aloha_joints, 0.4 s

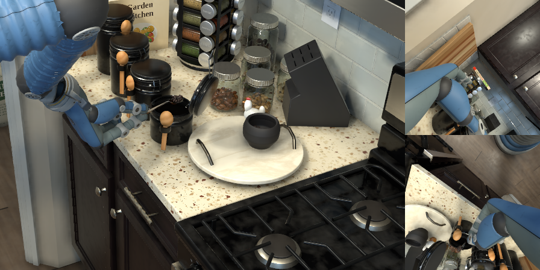R joints 106 8 46 110 31 55 132, 735 11 1012, 98 16 -11, -13 13 -98, 0, tips 27 63 198, 30 85 200, 11 72 101, -19 69 90. L joints 118 46 14 126 -37 82 52, 702 307 1175, 73 -68 -2, -68 -73 -9, 154, tips 26 17 196, 37 -167 199, 7 -168 200, -22 -169 194. Torso joints 380. Camera 129 -1282 1891, 44 71 -55, 87 -50 5
[2.054, 0.799, 0.240, 2.207, -0.647, 1.436, 0.906, 1.00, 0.026, 0.017, 0.196, 0.037, -0.167, 0.199, 0.007, -0.168, 0.200, -0.022, -0.169, 0.194, 1.854, 0.144, 0.805, 1.920, 0.537, 0.955, 2.306, 0.00, 0.027, 0.063, 0.198, 0.030, 0.085, 0.200, 0.011, 0.072, 0.101, -0.019, 0.069, 0.090, 0.380]

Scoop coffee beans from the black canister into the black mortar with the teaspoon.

[2.053, 0.799, 0.240, 2.206, -0.647, 1.437, 0.906, 1.00, 0.026, 0.017, 0.196, 0.037, -0.167, 0.199, 0.007, -0.168, 0.200, -0.022, -0.169, 0.194, 1.833, 0.155, 0.797, 1.943, 0.440, 1.005, 2.336, 0.00, 0.031, 0.082, 0.191, 0.033, 0.066, 0.193, 0.011, 0.072, 0.101, -0.019, 0.069, 0.090, 0.380]
